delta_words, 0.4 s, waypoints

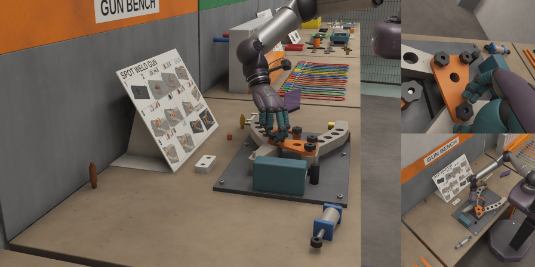R 192 401 1168, 0 100 0, 39 0 -92, 40, tips 15 19 124, 24 74 125, 6 74 125, -10 41 65, -21 39 59. Base. Camera 487, 0 32 95, 100 1 0

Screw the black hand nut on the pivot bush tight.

R down 1 ccw 2 close 1t500501500i500501500m500499500r500500501l500500501 B499500500
